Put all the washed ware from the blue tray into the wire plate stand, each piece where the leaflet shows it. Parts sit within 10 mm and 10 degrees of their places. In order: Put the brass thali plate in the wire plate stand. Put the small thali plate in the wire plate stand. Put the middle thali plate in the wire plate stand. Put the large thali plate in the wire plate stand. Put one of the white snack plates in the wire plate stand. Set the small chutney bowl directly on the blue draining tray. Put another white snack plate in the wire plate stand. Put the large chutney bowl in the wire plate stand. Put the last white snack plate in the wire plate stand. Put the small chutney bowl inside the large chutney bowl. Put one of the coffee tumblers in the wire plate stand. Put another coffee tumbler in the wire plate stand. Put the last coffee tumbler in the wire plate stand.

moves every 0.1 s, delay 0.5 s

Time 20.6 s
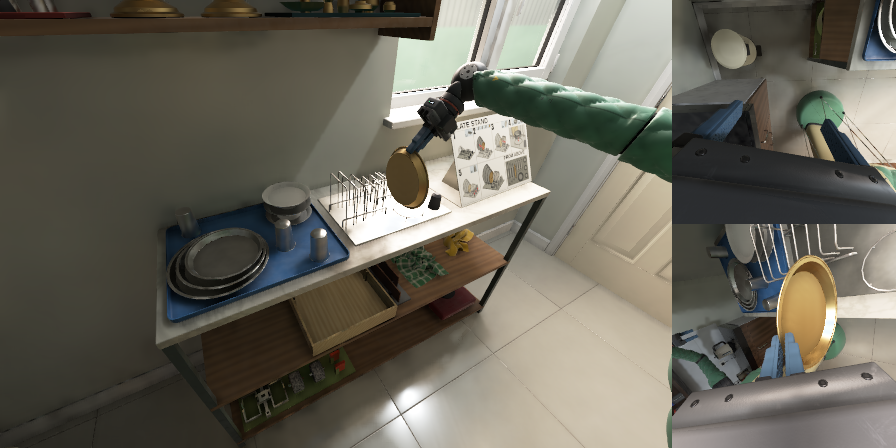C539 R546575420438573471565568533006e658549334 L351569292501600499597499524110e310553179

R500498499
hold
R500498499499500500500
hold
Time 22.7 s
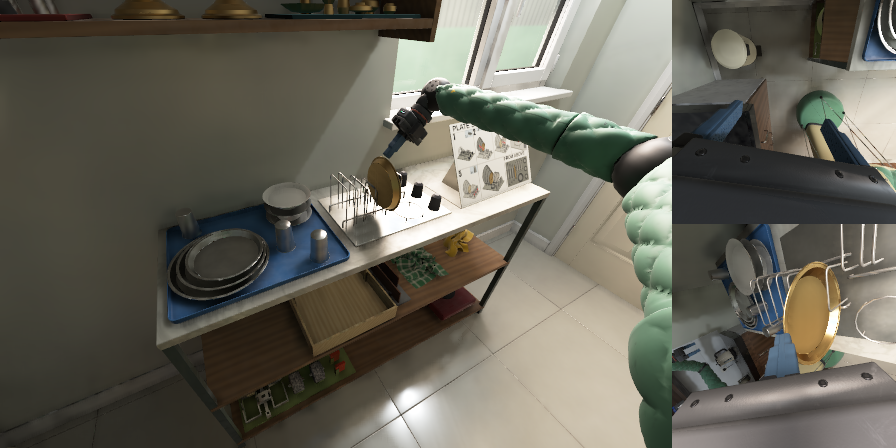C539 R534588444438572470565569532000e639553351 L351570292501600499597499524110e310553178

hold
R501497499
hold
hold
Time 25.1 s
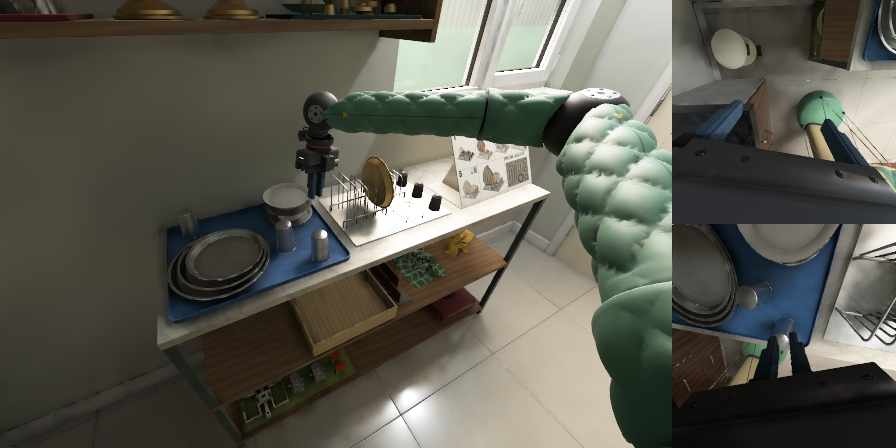C539 R481602405491599489565514575016e609539367 L352570292501600499597499524110e311553179

R459512470511491494500
R460510471511491494500
R460510472511492495500
R461510473512492495500
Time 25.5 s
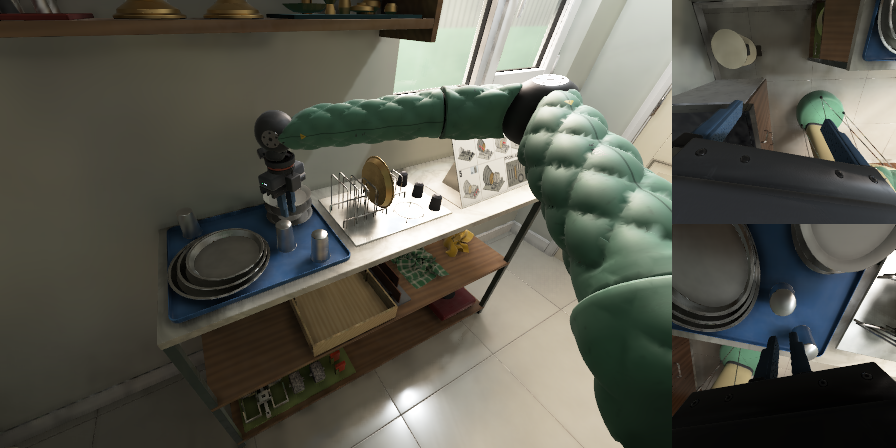C539 R464608393503600504555495583016e591535372 L352570292501600499597499524110e311553179

R460508472512492495500
R459507471512492495500e433492492
R459509471513491495500e432495489
R460510474512491496500e438501488
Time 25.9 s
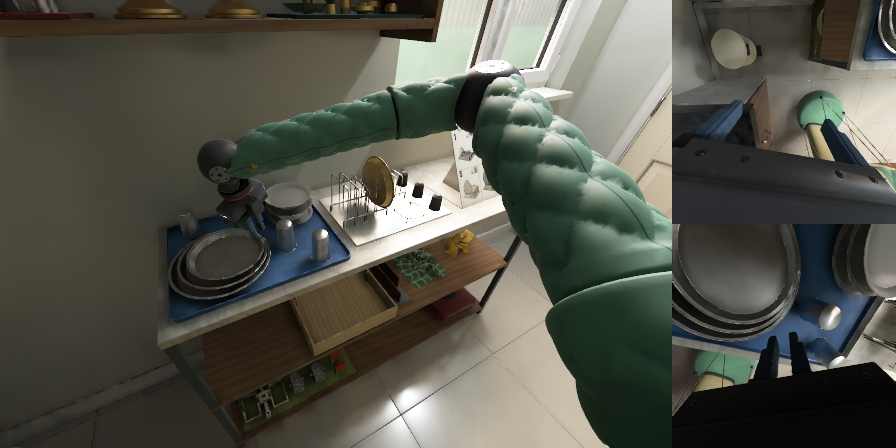C539 R446614380511597522542475587016e567530375 L352570292501600499597499524110e311553179

R465516479510493497500e444507488
R473519486509495498500
R485521492506496499500
R494518497
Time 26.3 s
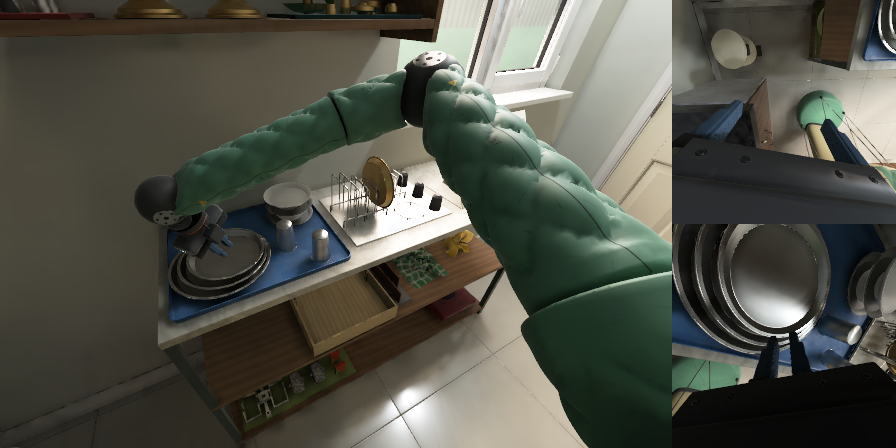C539 R430618370515591538531459586016e541526373 L352570292501600499597499524110e311553179

R500510500
hold
hold
hold
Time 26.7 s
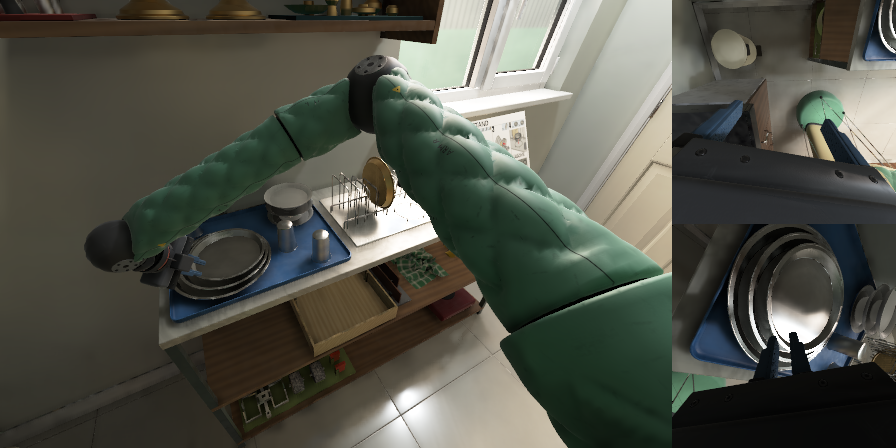C539 R415625361515583554520444581016e519527368 L353570292501600499597499524110e312553180

hold
hold
hold
R502498499
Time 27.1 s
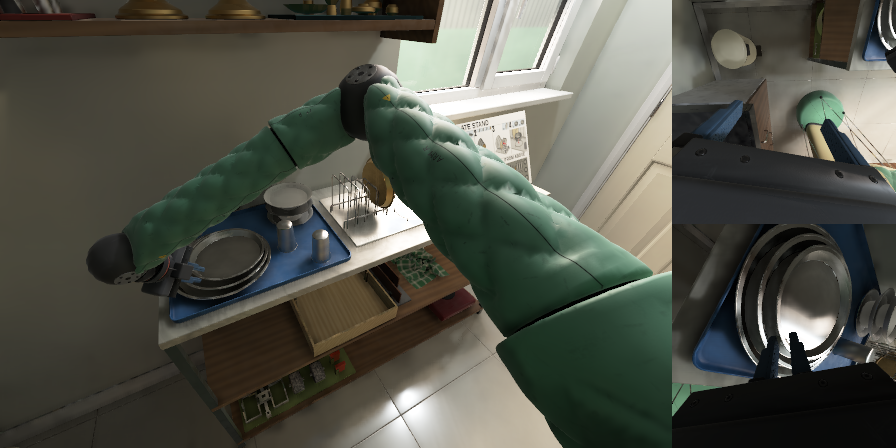C539 R413630361514582555518443580016e515530367 L353570292501600499597499524110e311553180

R502498499
hold
hold
R502505502
